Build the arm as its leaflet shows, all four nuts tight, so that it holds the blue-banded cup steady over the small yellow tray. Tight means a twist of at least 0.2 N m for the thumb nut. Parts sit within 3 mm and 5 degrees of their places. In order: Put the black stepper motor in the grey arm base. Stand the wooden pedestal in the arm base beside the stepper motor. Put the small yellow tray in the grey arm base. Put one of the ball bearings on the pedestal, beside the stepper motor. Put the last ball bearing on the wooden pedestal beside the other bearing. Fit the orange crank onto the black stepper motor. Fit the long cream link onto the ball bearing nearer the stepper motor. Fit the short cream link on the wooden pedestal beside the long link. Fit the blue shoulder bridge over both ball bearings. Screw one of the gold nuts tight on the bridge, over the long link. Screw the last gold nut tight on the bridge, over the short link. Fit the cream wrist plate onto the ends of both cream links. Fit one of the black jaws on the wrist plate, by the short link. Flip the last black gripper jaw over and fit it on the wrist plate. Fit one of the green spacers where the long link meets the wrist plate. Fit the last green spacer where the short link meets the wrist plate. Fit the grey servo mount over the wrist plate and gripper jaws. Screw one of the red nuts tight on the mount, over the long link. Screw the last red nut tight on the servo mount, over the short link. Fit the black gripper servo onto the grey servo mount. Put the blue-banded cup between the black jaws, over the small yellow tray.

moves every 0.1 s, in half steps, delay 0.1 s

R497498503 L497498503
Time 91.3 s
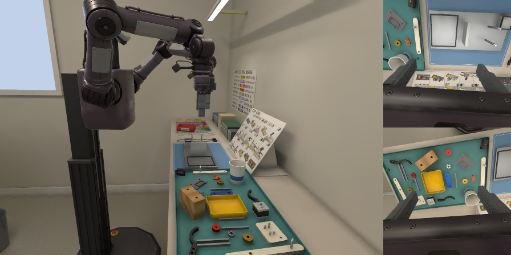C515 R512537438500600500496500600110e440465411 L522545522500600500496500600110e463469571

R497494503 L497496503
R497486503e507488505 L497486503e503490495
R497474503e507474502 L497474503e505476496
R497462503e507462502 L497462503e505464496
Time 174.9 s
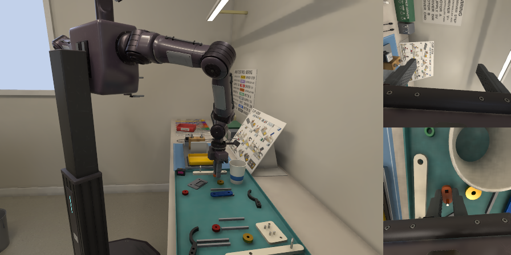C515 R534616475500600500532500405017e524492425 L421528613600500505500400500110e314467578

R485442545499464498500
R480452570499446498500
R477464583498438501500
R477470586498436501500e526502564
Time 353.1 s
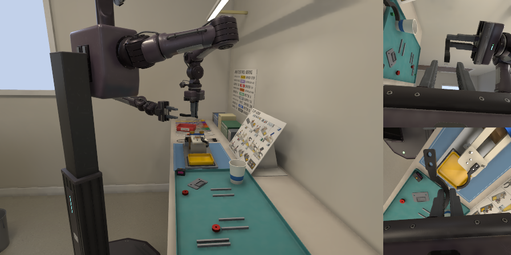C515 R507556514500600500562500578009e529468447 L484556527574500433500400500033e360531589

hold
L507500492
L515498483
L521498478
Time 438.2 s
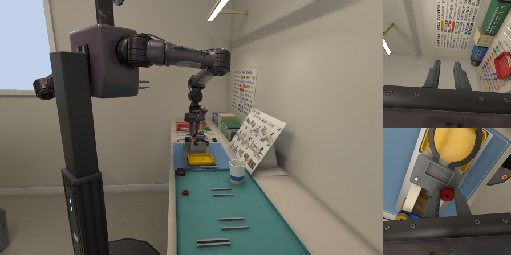C515 R508588537500600500410500456025e530492472 L431523610589500546500600500024e311526529

R498500494500610500500
R496500495498612501500e498510501
R499500496498612501500e499496506
R499500496498610501500
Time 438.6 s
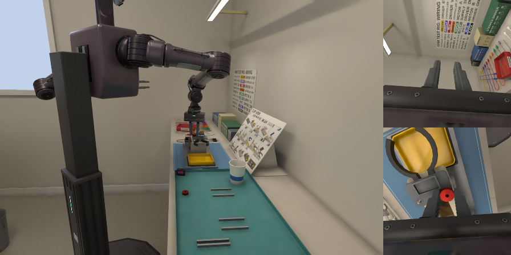C515 R508588537500600500404500528025e530494472 L432523610589500546500600500024e311526529

R499500496500602500510
R499500496500564500508
R499500496500522500500
R499500496500504500500
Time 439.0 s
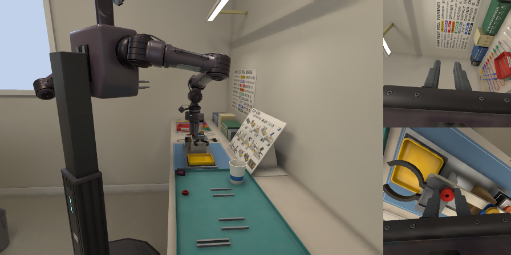C515 R508588537500600500436500577025e529496471 L431523610589500546500600500024e311526529

hold
hold
R500498500
hold
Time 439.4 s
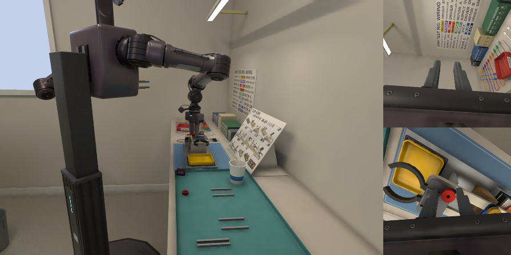C515 R508588537500600500437500577033e529496471 L432523610589500546500600500024e311526529

hold
hold
hold
R499498498500454500500e501488507
R499498498500406500500
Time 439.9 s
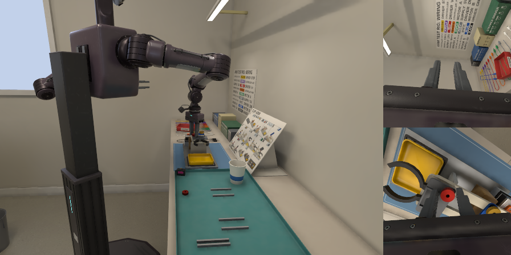C515 R508588537500600500436500577033e529496471 L432523610589500546500600500024e311526529

R499498498500390500500
R500500500501390502500e500480510
R500500500501390502500
R500498500500390500500
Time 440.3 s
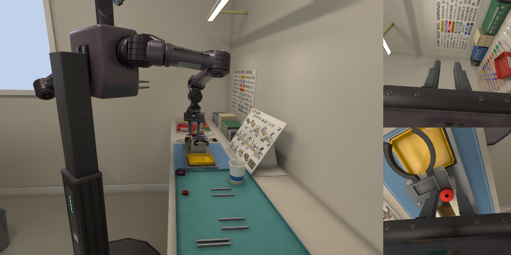C515 R508588537499600500401499512033e530492473 L432523610589500546500600500024e311526529

R499498498500390500500e498478514
R499498498502390499500
R499498498502390499500
R497498497501390502500
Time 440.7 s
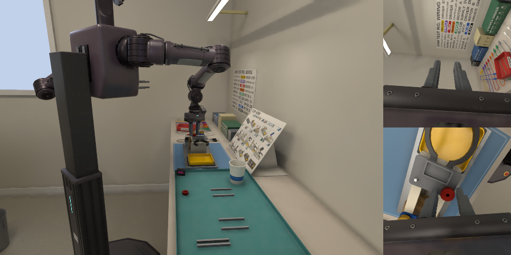C515 R508588538500600500425500434033e530487475 L432523610589500546500600500024e311526529

R499500496500390500500e497476513
R500498497500390500500
R499498498500390500500
R499498498501390502500e494478515
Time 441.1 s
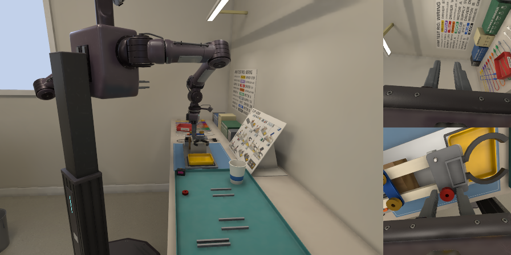C515 R508588538500600499499499400033e529483477 L432523610589500546500600500024e311526529

R500500497501390502500
R500498497502390499500
R500498497502390499500e493474516
R499498498501390502500e494482512
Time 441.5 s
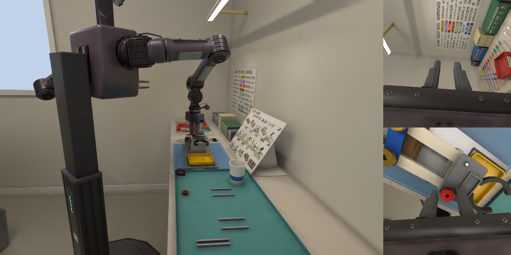C515 R507588538500600500580500440033e528476480 L432523610589500546500600500024e311526529

R499498498501390502500e498494504
R500500497500398500493e502508499
R500500497500436500500
hold
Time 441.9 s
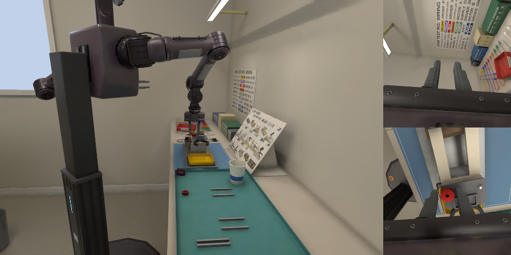C515 R508588538500600499599500512033e528476480 L432523610589500546500600500024e311526529

hold
R500498497500500500493
hold
hold
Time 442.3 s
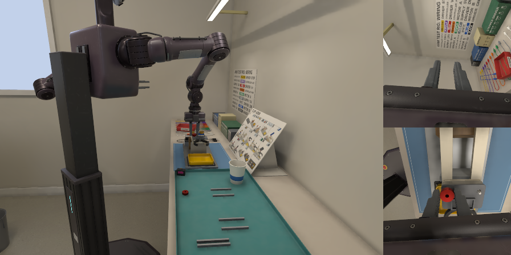C515 R508588538499600499599501517025e528476480 L432523610589500546500600500024e311526529

hold
R500498497502546499500
R500498497500594500500
R500498497500610500500
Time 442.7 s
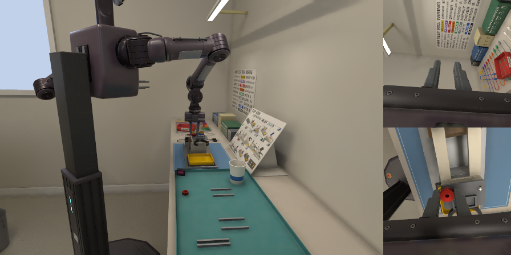C515 R508588538499600500598501482025e528479479 L431523610589500546500600500024e311526529

R500498497500610500500
R502498496499610498500
R502498496499610498500
R501500494499610498500e502518490
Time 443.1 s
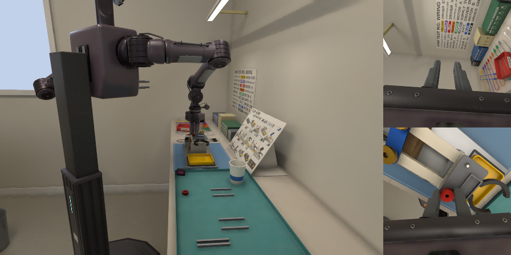C515 R508588538499600500561500421025e529483476 L432523610589500546500600500024e311526529

R501500494500610500500
R498498494500612500500
R499498493497612500500e499518498
R499498493498610501500
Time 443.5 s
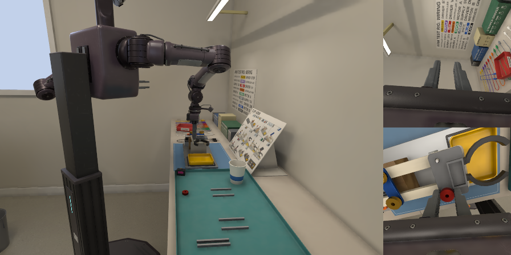C515 R508588538500600500481500402025e530488474 L432523610589500546500600500024e311527529

R499498493499610498500
R498498494499612498500
R498498494498610501500e499516498
R498498494498610501500
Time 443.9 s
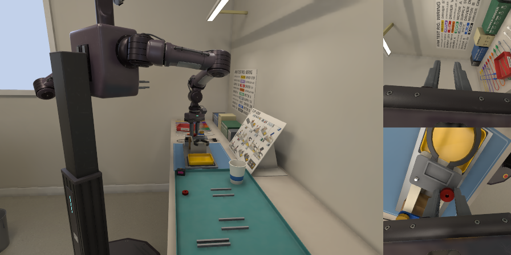C515 R508588537500600500414500448025e530493472 L431523610589500546500600500024e311526529

R498498494500610500500e500500503
R498498494500612500500
R498498494498612501500e498508501
R498498494498612501500
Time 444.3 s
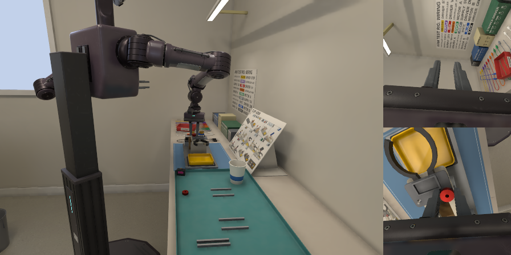C515 R507588537500600500404500529025e530494471 L431523610589500546500600500024e311526529

R499498496498604501510
R499498496500564500508
R499498496500522500500
hold
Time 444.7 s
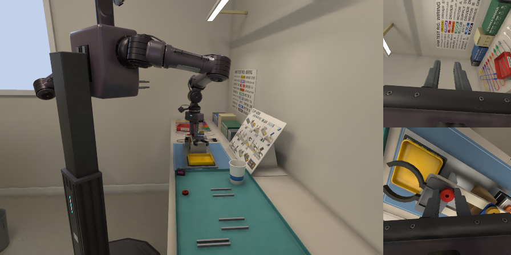C515 R507588537500600500437500578025e529497471 L432523610589500546500600500024e311526529

hold
hold
hold
hold
hold
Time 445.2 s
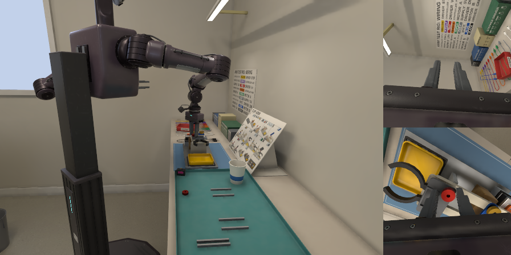C515 R507588537499600500438500578033e529497471 L432523610589500546500600500024e311526529

R499498498500454500500e500486510
R499498498500408500500
R500498500501390502500
R500500500500390500500e500484510
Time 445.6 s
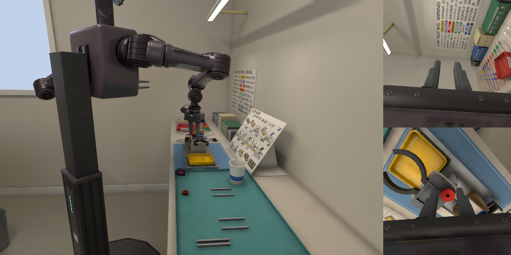C515 R507588537500600500415500553033e529495472 L432523610589500546500600500024e311526529

R500498500502390499500
R500498500503390500500e500476510
R502498499501390502500
R499498498500390500500
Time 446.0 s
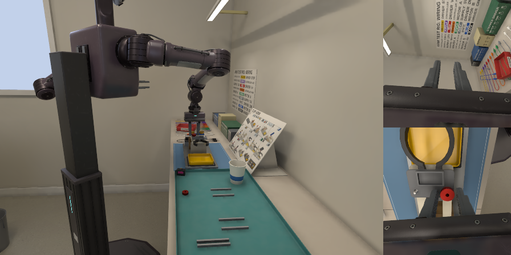C515 R508588538500600500404500472033e530491473 L432523610589500546500600500024e311526529

R499500498502390499500
R500500497500390500500
R499498496500390500500e498476514
R499498498501390502500
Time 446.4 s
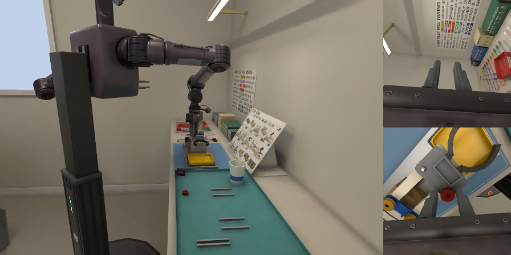C515 R508588538500600499456499410033e530487475 L432523610589500546500600500024e311526529

R499498498501390502500
R500498497502390499500e496476514
R499498498502390499500
R499498498501390502500
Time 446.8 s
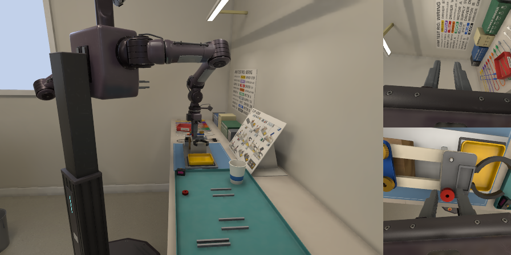C515 R508588538500600500538500407033e529482477 L432523610589500546500600500024e311527529

R500500497500390500500
R500500497502390499500e493472516
R499498498501390502500e496482508
R499498498501398502493
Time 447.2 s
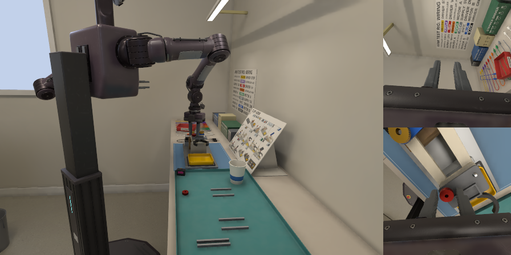C515 R508588538500600500597500476033e528476480 L432523610589500546500600500024e311526529

R499500496500436500500
hold
R499498498
R499498498500500500493
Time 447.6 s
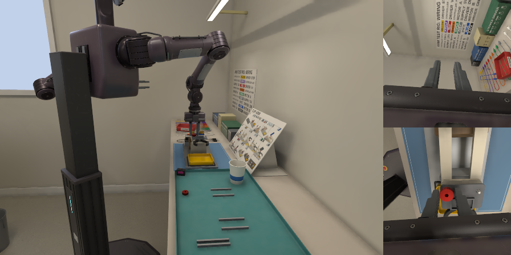C515 R508588538500600500599500515026e527475481 L432523610589500546500600500024e311526529

hold
R500498497500500500493
hold
hold
R500498497500546500500
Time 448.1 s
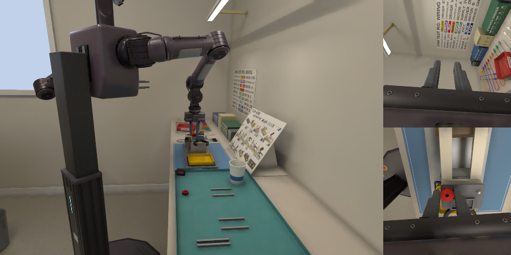C515 R508588538500600499599500515025e527475481 L432523610589500546500600500024e311526529

R500498497500594500500
R500498497500608500500
R500498497502610499500
R500500497499610498500
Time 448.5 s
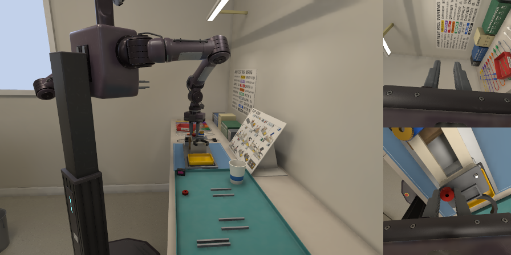C515 R508588538499600500588500452025e529479479 L432523610589500546500600500024e311526529

R500500497500610500500
R500498497500610500500e502522493
R500498497499610498500
R499498496499610498500
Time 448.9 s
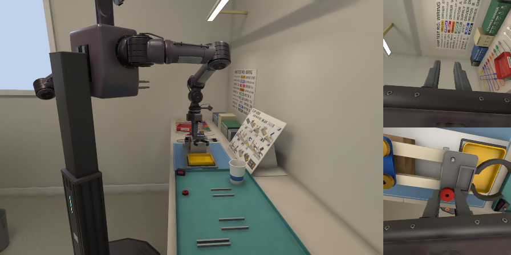C515 R508588538500600500513500401025e530486475 L432523610589500546500600500024e311526529

R499500496500610500500e501518494
R499500496500610500500
R499498496500610500500
R499498496500610500500
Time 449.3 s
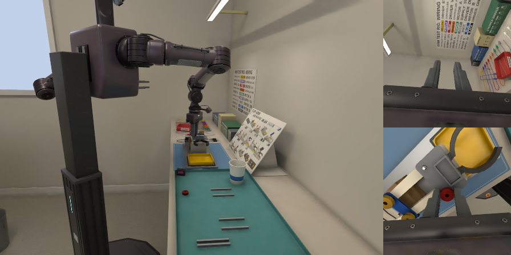C515 R508588538500600500443500418025e530489474 L431523610589500546500600500024e311526529

R499498496498610501500e499516498
R499498496498610501500
R497498497500610500500
R497498497499610498500e498506504
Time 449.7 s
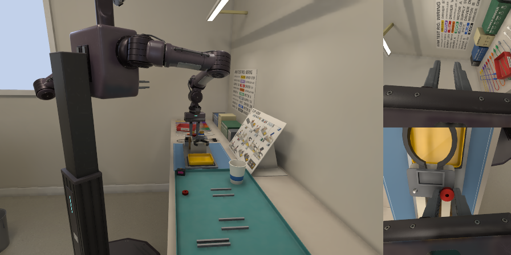C515 R508588538499600500401499487025e530493472 L432523610589500546500600500024e311526529

R499498496500608500500e499494506
R499498496500610500500
R499498496500604500510
R499498496500564500508
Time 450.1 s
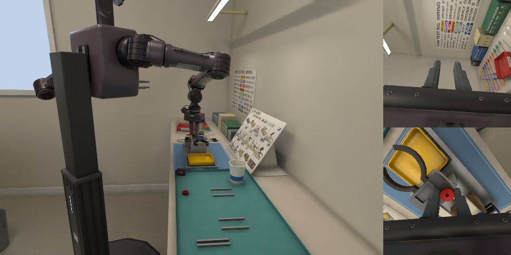C515 R507588537500600500423500564025e530495472 L431523610589500546500600500024e311526529

hold
hold
hold
hold
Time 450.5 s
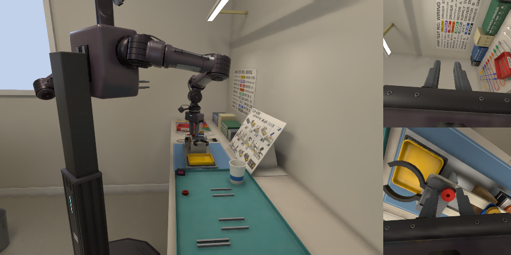C515 R507588537500600500436500577033e529496471 L432523610589500546500600500024e311526529

hold
hold
hold
hold
R499500498500456500500e501488507
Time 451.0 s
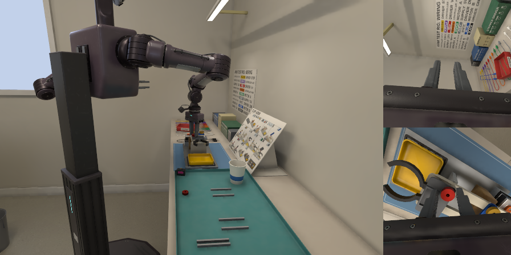C515 R507588537500600500436500577033e529496471 L432523610589500546500600500024e311526529

R500500500500410500500
R500498500500394500500
R500498500501394502500e500480510
R499498498501392502500
